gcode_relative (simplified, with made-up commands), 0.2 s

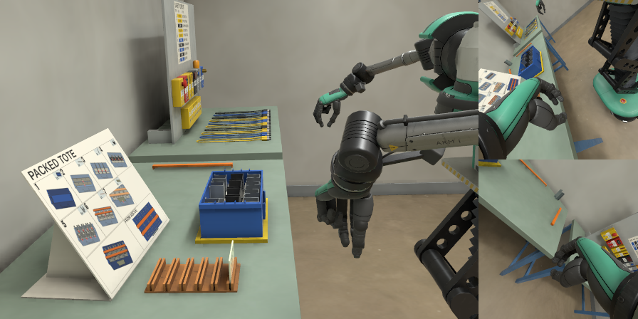R 264 -807 160, 13 -18 -98, 99 0 13, 12, tips 15 34 124, 23 60 126, 6 60 125, -10 40 66, -21 39 60. L 334 279 169, -3 -3 -100, -9 100 -3, 23, tips 15 -28 124, 24 -66 125, 6 -66 125, -10 -40 66, -21 -39 59. Base. Camera 458 1030 507, 7 -97 -25, -100 -6 -4

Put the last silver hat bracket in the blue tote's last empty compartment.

T1 G91 G1 X0.0 Y0.0 Z0.0 A0.0 B0.0 C0.0 S12.1
M100 (base) -1.1 -8.4 0.9
